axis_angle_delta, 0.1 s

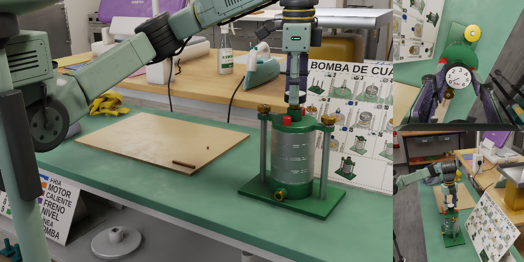R 604 -386 246, 0 0 -100, -95 -32 0, 44. Base. Camera -210 -719 495, 75 55 -36, 58 -81 -4

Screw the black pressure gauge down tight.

position: 0.0 0.0 0.0; rotation: 0.00 0.00 -1.00 3.0; gripper: 3.6
base: 0.0 0.0 0.0
